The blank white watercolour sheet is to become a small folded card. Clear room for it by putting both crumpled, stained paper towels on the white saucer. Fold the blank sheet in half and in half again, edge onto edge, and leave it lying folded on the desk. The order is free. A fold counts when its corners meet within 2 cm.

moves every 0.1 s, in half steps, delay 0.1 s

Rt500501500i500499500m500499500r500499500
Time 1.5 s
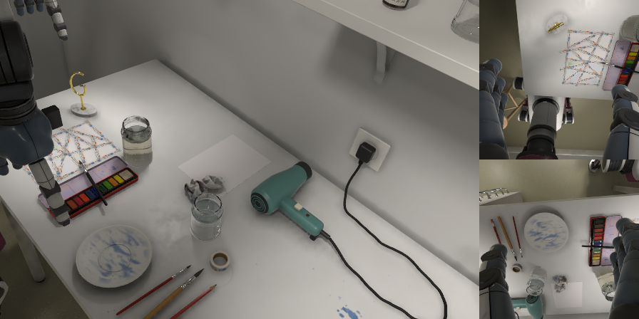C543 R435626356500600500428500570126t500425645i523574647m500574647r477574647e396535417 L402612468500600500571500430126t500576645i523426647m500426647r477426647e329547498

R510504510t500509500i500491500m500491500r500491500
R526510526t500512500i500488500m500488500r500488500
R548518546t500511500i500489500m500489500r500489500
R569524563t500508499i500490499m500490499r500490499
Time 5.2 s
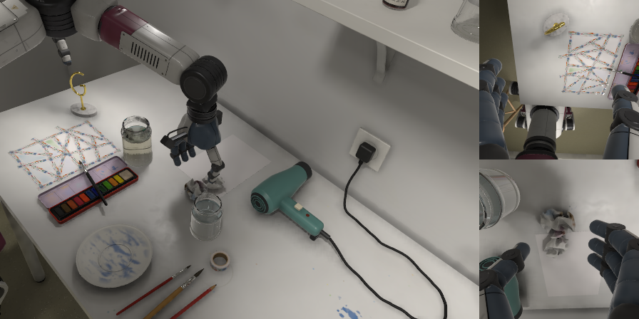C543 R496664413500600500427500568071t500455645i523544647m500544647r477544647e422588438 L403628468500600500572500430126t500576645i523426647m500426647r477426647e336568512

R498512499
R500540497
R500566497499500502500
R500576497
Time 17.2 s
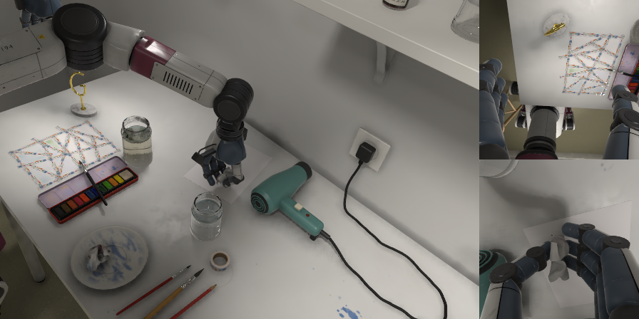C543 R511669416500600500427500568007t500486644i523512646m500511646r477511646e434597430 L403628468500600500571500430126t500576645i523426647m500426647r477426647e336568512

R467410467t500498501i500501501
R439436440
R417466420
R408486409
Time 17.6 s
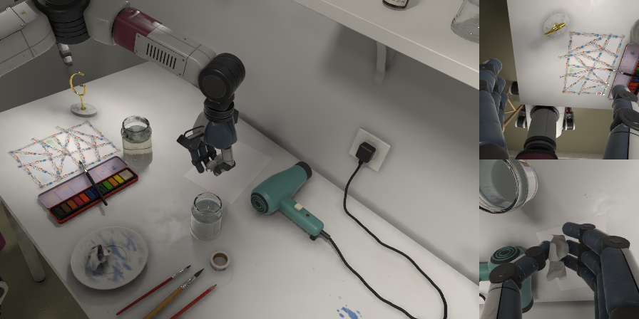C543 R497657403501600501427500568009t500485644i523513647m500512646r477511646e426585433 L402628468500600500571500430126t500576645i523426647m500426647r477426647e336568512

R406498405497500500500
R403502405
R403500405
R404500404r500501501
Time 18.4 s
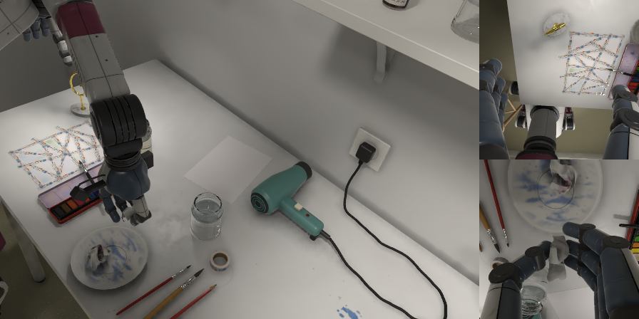C543 R462665368501600500427500568009t500485644i523513647m500512646r477512647e423575431 L402628468500600500571500430126t500576645i523426647m500426647r477426647e336568512

R482578480
R493562493
R498536499
R500514500
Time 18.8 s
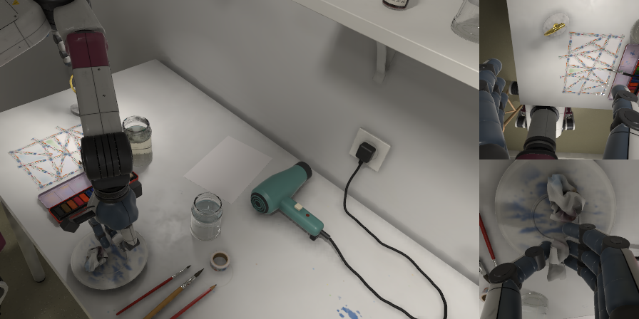C543 R460676367500600500427500568009t500485644i523513647m500512646r477512647e428581430 L403628468500600500571500430126t500576645i523426647m500426647r477426647e336568512

hold
R500500500
hold
Rt500498501i500501500m500501501r500501500
Rt500483505i500516504m500517505r500516504
Rt500458505i500536504m500539505r500539504
Rt500446500i500552500m500549502r500550502
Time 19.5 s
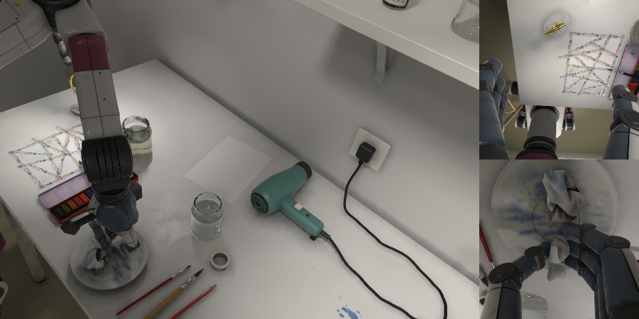C543 R461676367500600500427500568025t500478647i523521649m500520649r477519649e428581430 L403628468500600500571500430126t500576645i523426647m500426647r477426647e336568512

Ri500540498m500539498r500540498
R500500500i500528495m500529494r500532493
Rt500483495i500514497r500523493
Rt500491497m500510497r500511497
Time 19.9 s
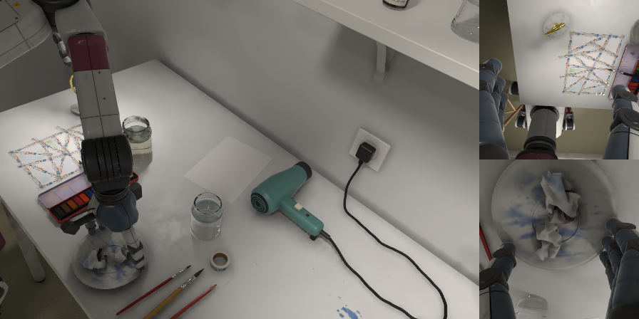C543 R461676367500600500427500568118t500431647i523568648m500567649r477568648e428581430 L403628468500600500571500430126t500576645i523426647m500426647r477426647e336568512

Rm500504499r500502500
Rt500499499r500497501
hold
R500498500m500499500
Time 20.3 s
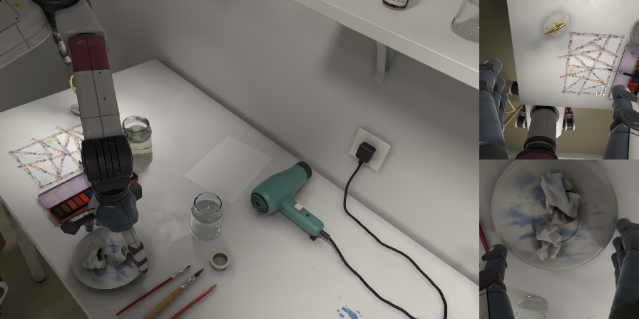C543 R461676367500600500427500568126t500426645i523573647m500574647r477574646e428581430 L403628468500600500571500430126t500576645i523426647m500426647r477426647e336568512

R500492500
R500472500
R503446502
R509420511500506500500
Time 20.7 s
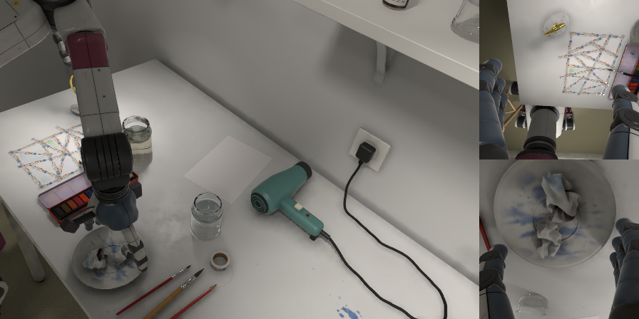C543 R461670367501600500427501568126t500426645i523573647m500573647r477573646e426578430 L403628468500600500571500430126t500576645i523426647m500426647r477426647e336568512

R522412528500518500500
R544432555502534501500
R566460580502548501500
R576484594499556502500
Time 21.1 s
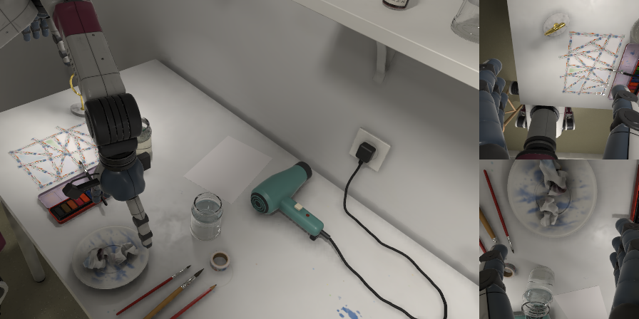C543 R467656375501600500440500580126t500426645i523573647m500573647r477573646e419575435 L402628468500600500571500430126t500576645i523426647m500426647r477426647e336568512

R579496599500558500500
R581500601503560500500
R581502601503560500500
R580504602501560498500
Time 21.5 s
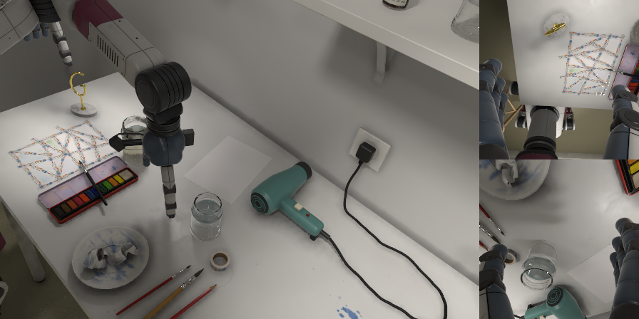C543 R484655395500600499479500598126t500426645i523573647m500573647r477573646e419584439 L402628468500600500571500430126t500576645i523426647m500426647r477426647e336568512

R580504602501560498500
R581502601503560500500
R580504598503558500500
R577512595502556497500
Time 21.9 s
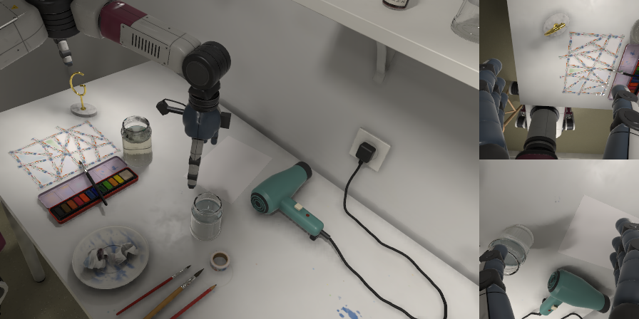C543 R500655417499600499522501598126t500426645i523573647m500573647r477573646e425591436 L403628468500600500571500430126t500576645i523426647m500426647r477426647e336568512

R572524592502550497500
R560546578504536498500
R545562558504522498500
R529560539504510498500
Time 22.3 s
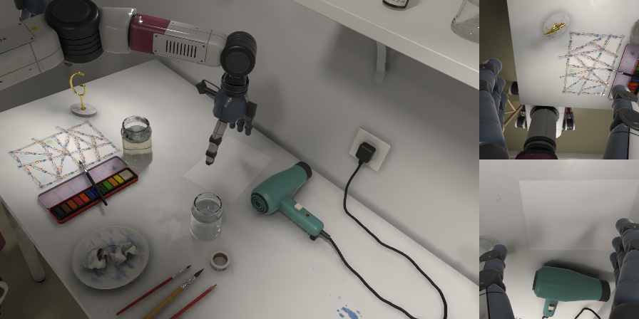C543 R515663435499600499552502585126t500426645i523573647m500573647r477573646e436601429 L403628468500600500571500430126t500576645i523426647m500426647r477426647e336568512

R516544523
R509524509
hold
hold
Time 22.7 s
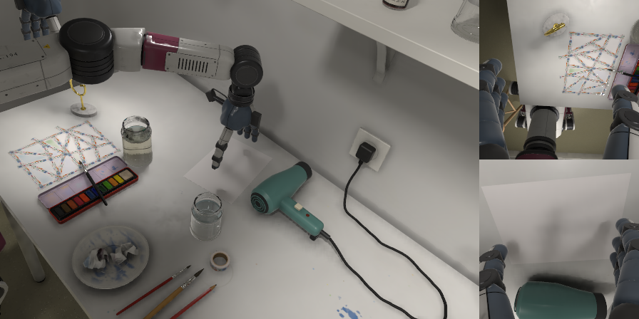C543 R517669438500600500553500585126t500426645i523573647m500573647r477573646e438605426 L403628468500600500571500430126t500576645i523426647m500426647r477426647e336568512

hold
R500504500
R500518500
R500534497
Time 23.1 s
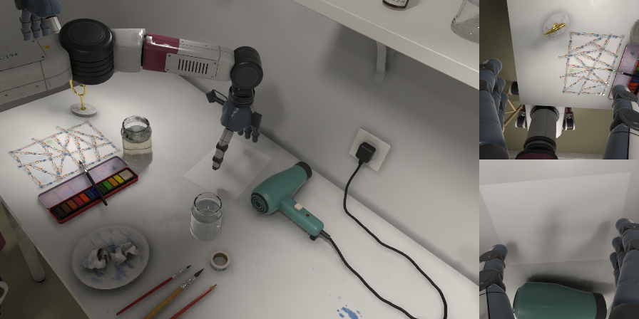C543 R517670438500600500553500585126t500426645i523573647m500573647r477573646e438606426 L402628468500600500571500430126t500576645i523426647m500426647r477426647e336568512

R501544496
R501546496
R500536497
R500526500
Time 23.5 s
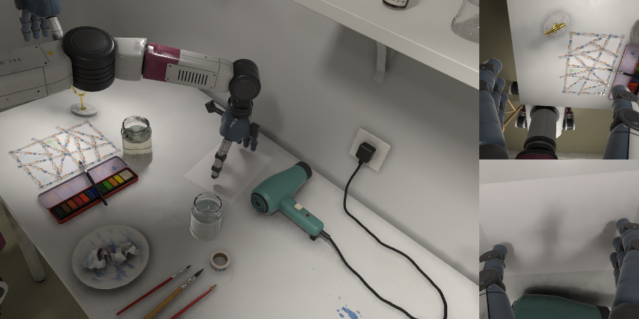C543 R517679438500600500553500585126t500426645i523573647m500573647r477573646e439611426 L403628468500600500571500430126t500576645i523426647m500426647r477426647e336568512

hold
R500504500
hold
hold
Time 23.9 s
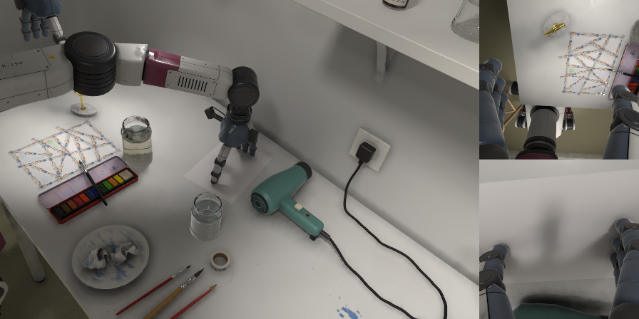C543 R517681438500600500553500585126t500426645i523573647m500573647r477573646e439612426 L402628468500600500571500430126t500576645i523426647m500426647r477426647e336568512

R500504500
R500510500
R500512500
R500516500
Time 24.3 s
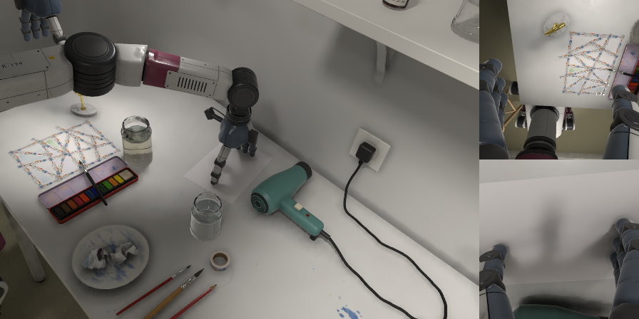C543 R517682438500600501553499585126t500425644i523573647m500573647r477573646e439612426 L402628468500600500571500430126t500576645i523426647m500426647r477426647e336568512

R500518500t500500501
R500518500
Ri500500499
Ri500500499m500501500
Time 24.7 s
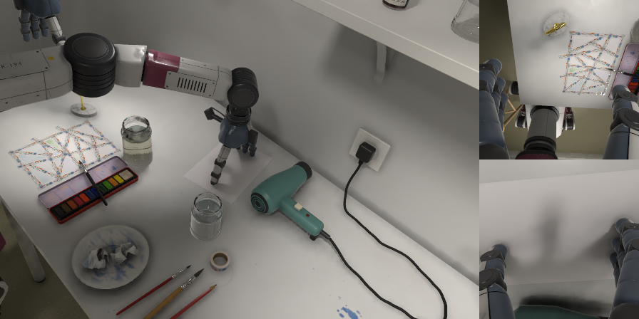C543 R517682438500600500553500585126t500425645i523573646m500573647r477573646e439612425 L402628468500600500571500430126t500576645i523426647m500426647r477426647e336568512

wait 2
R500520500
R500522500
Ri500499501
R500524500
hold
Rr500500501
hold
Rt500499500m500502500
hold
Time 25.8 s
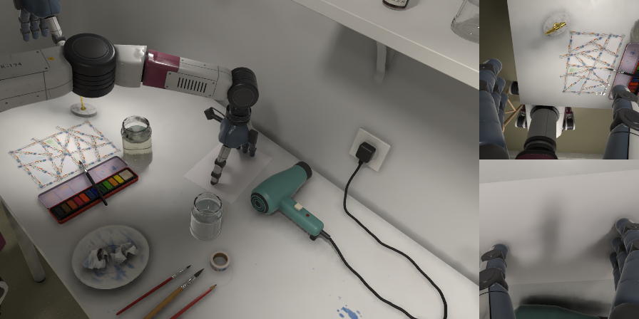C543 R517682438501600500553499585126t500425645i523573647m500572647r477573647e439612425 L402628468500600500571500430126t500576645i523426647m500426647r477426647e336568512

Rt500504499i500494500m500496499r500496499
R500526500i500495500m500497499
Rt500505500i500495500m500496499
R498524499t500508502i500494501m500494501r500494501
R498524499t500511504i500493502m500493502r500494502
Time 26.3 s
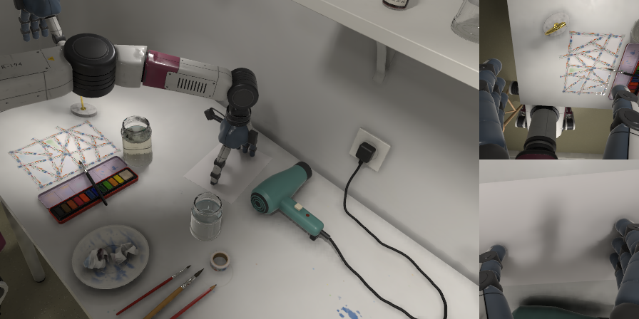C543 R517682438501600500553499585126t500424643i523572645m500572645r477572645e439613426 L402628468500600500571500430126t500576645i523426647m500426647r477426647e336568512

R498526499t500526507i500485504m500486504r500486504
Rt500540507i500478505m500478505r500479505
R498528499t500544506i500476505m500476505r500477505
Rt500542504i500478504r500479504
Rm500484502r500485502
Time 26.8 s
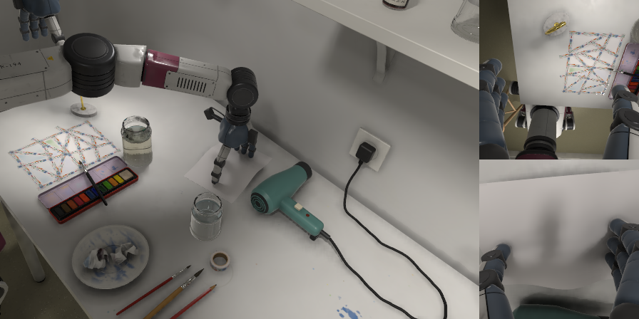C543 R517681438501600500553500585104t500438647i523559648m500559648r477560649e439612425 L402628468500600500571500430126t500576645i523426647m500426647r477426647e336568512

Rt500523500i500491500m500491500r500492500
Rt500512500i500496500m500496500r500497500
Rt500504499i500499499m500499499r500500499
R504508501500500500500t500507498i500496499m500496499r500497499
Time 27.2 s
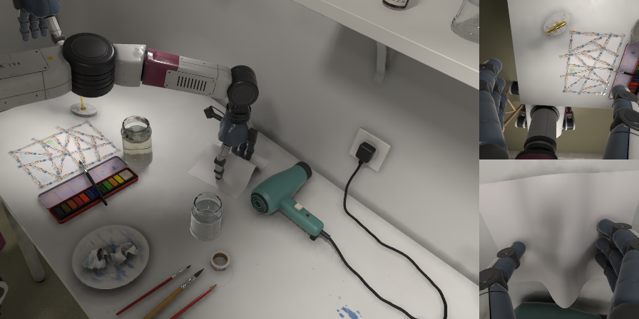C543 R517681438501600499553500585088t500448648i523554648m500554648r477554649e439612425 L402628468500600500571500430126t500576645i523426647m500426647r477426647e336568512

R504510501502500501500t500521497i500488499m500488499r500489499
R502512501t500531494i500481499m500481499r500482499
R497508498t500531494i500481499m500481499r500481499
R498506499t500526493i500483498m500483498r500483498
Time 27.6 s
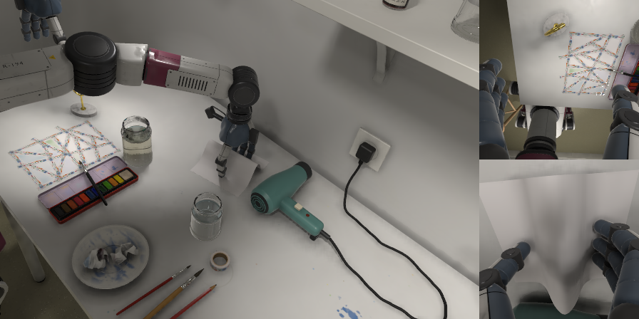C543 R517681438501600501553499585052t500470644i523540647m500540647r477540647e439612426 L402627468500600500571500430126t500576645i523426647m500426647r477426647e336568512

R500500500t500527490i500476495m500476495r500476495
R498492499t500523491i500476495m500477495r500477495
R500486497t500519493i500480496m500480496r500480496
R500488497t500513496i500485498m500485498r500486498
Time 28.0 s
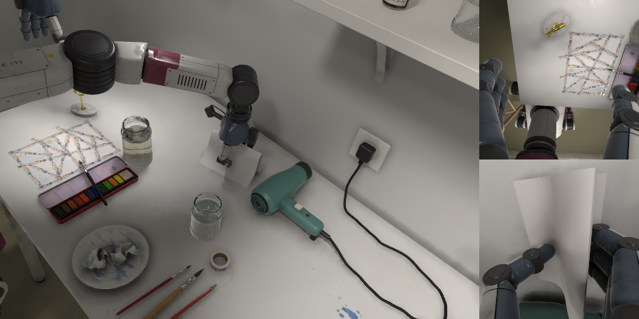C543 R517678438500600501553499585004t500494636i523516642m500516642r477516643e438610427 L402627468500600500571500430126t500576645i523426647m500426647r477426647e336568512

R501490498t500510497i500489498m500489498r500489498
R500490500t500510497i500490499m500489499r500490499
R500490500t500511495i500490497m500489497r500490497
R498492499t500513494i500489497m500487496r500490497
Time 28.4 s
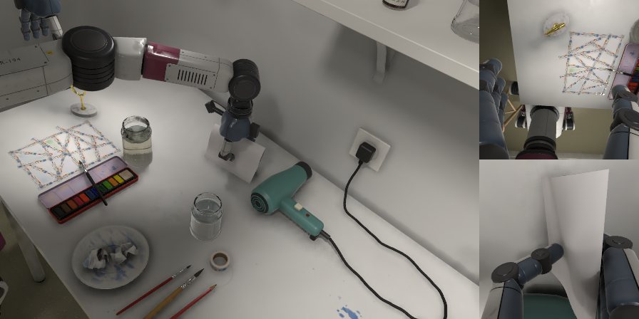C543 R517676438500600501553499585000t500496637i523510643m500512644r477511644e438608427 L402628468500600500571500430126t500576645i523426647m500426647r477426647e336568512

R498494499t500514493i500489496r500489496
R500496500m500486496
Rt500515492m500485495
R500500500i500491496r500490496
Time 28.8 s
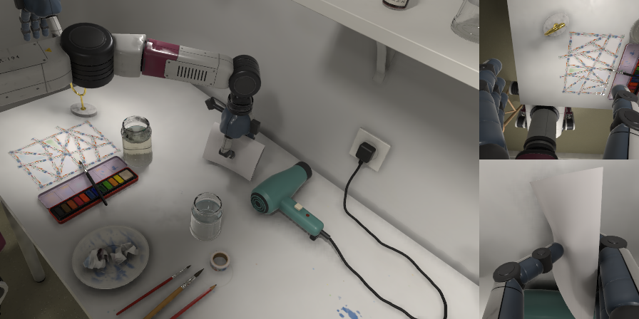C543 R517674438500600500553499585000t500496639i523507643m500512645r477509644e438607427 L402628468500600500571500430126t500576645i523426647m500426647r477426647e336568512

Rt500516491i500490496m500484494r500489496
R500500500
hold
Rt500517490i500490496m500483493r500489495
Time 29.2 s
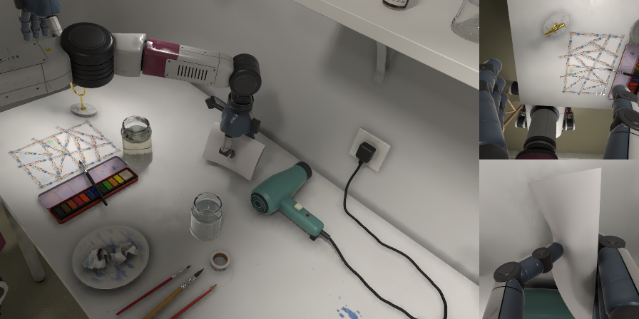C543 R517673438500600500553500585000t500496639i523505644m500512646r477508644e438607427 L402628468500600500571500430126t500576645i523426647m500426647r477426647e336568512

R500502500
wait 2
Rr500488495
hold
R498500499
Rt500518490
R500500500i500490495
hold
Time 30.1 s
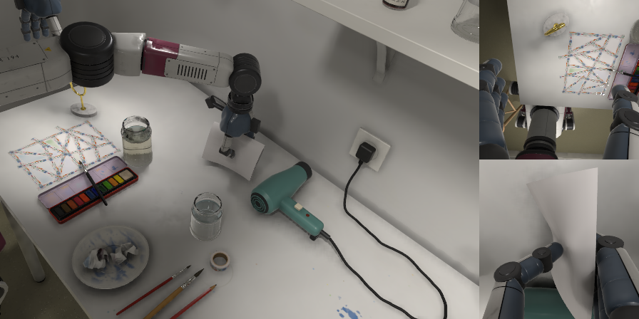C543 R517673438500600500553500585000t500496640i523505644m500512646r477508645e438607427 L402628468500600500571500430126t500576645i523426647m500426647r477426647e336568512

Rm500482493
hold
Rt500517490
Rt500516491i500491496m500483493r500489495
hold
Rt500515492m500484494r500490496
Rt500514492i500492496m500485494
Rt500503498i500501499m500494497r500499499
Rt500482504i500519502m500512500r500517501
Rt500467505i500528502m500520500r500528501
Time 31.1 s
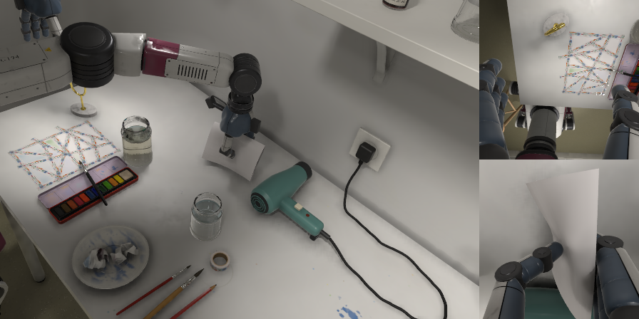C543 R517673438500600500553500585001t500494640i523510645m500512646r477512646e438607427 L402628468500600500571500430126t500576645i523426647m500426647r477426647e336568512

Rt500464505i500525502m500522501r500527501
Rt500469501i500519500m500518500
Rt500486500i500510500r500508500
Rt500496500
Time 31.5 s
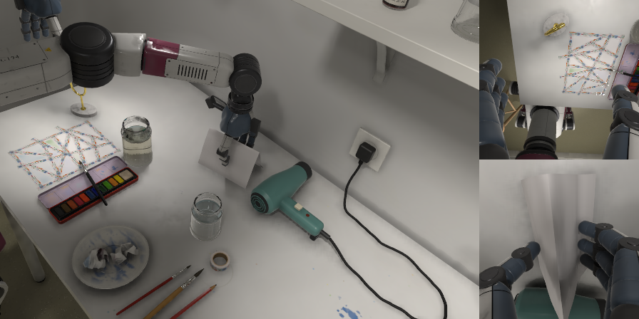C543 R517673438500600500553500585056t500460645i523535647m500534647r477537647e438607427 L402628468500600500571500430126t500576645i523426647m500426647r477426647e336568512

hold
Rt500502500
R500500500
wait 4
R500500500
hold
hold
R500498500
hold
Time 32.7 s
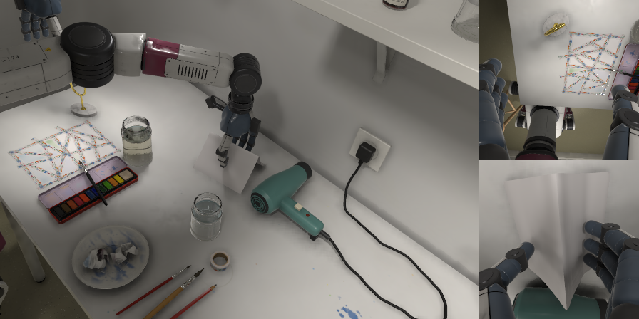C543 R517673438500600500553500585060t500460645i523538647m500538647r477538647e438607427 L403628468500600500571500430126t500576645i523426647m500426647r477426647e336568512

hold
hold
R500494503t500508500i500491500m500492500r500491500
R502486504t500503500i500498500m500498500r500498500
R503480502t500514498i500493499m500493499r500493499
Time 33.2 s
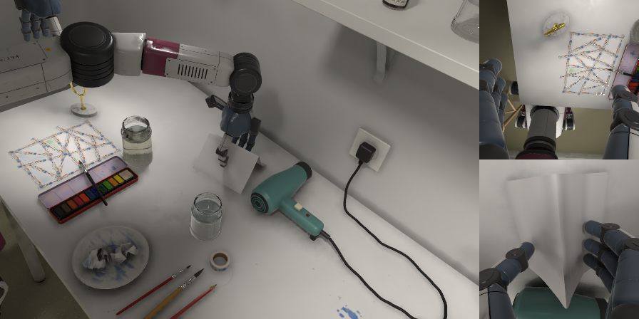C543 R517672438500600500553500585055t500463645i523535647m500535647r477535647e438606426 L403628468500600500571500430126t500576645i523426647m500426647r477426647e336568512

R503480502t500505500i500494500m500495500r500495500
R500484503t500505500i500495500
R500488503t500503500i500495500m500496500r500495500
Rt500509498i500496499m500496499r500496499
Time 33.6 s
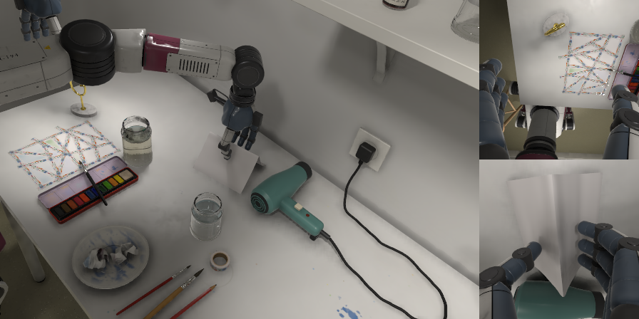C543 R517668438500600500553500585043t500469645i523529647m500530647r477529647e439605426 L403628468500600500571500430126t500576645i523426647m500426647r477426647e336568512

Rt500521494i500490498m500490498r500490498
Rt500504500i500497500m500498500r500497500
Rt500495502i500501501m500501501r500501501
Ri500504501
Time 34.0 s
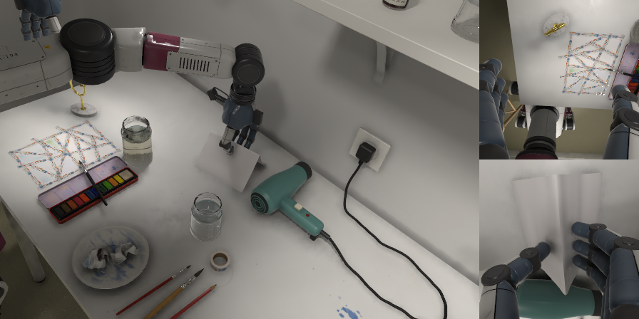C543 R517668438500600500553500585025t500481642i523523646m500524646r477523646e439605426 L403628468500600500571500430126t500576645i523426647m500426647r477426647e336568512

hold
hold
Rt500505500i500495500m500495500r500495500
R500498500t500505500i500495500
